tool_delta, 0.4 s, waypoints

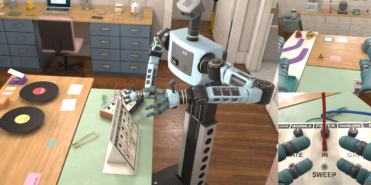R -80 1277 1898, -80 46 38, 44 3 90, 34, tips 19 -25 109, 19 25 109, -19 25 109, -19 -25 109. L 53 744 1078, -99 15 -6, -6 0 100, 112, tips 19 66 131, 19 -66 131, -19 -66 131, -19 66 131. Base. Camera 1374, 1 54 84, 100 -2 0

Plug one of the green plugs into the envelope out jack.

R517499464500500500499t500500500i500500500m500501499r500500500 L500500500 B500500500
